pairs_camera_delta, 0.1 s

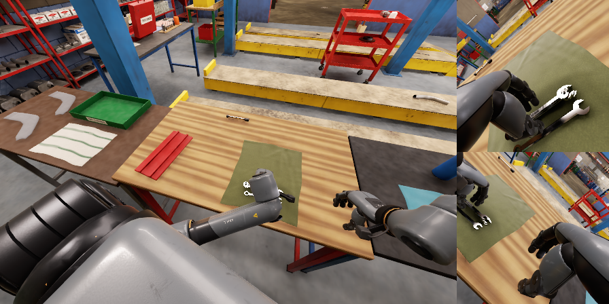R 349 189 506, 0 65 76, 11 -76 64, 50, tips 17 13 124, 27 80 125, 6 80 124, -16 80 121. L 146 150 690, 0 65 76, -27 73 -62, 26, tips 16 -25 124, 25 -68 124, 6 -68 124, -13 -40 67. Base. Camera 651, 0 -65 -76

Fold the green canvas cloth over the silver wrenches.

R: position x=-10 y=+0 z=+6 rotation rx=+0.0 ry=+0.5 rz=+0.6 grip=-10 thumb thumb_x=+0 thumb_y=+5 thumb_z=+0 index index_x=+0 index_y=-5 index_z=+0 middle middle_x=+0 middle_y=-5 middle_z=+0 ring ring_x=+0 ring_y=-5 ring_z=+0 | L: position x=+0 y=-8 z=-9 grip=+7 thumb thumb_x=+1 thumb_y=+4 thumb_z=-1 index index_x=+0 index_y=-4 index_z=+0 middle middle_x=+0 middle_y=-4 middle_z=+0 ring ring_x=+0 ring_y=+0 ring_z=-1
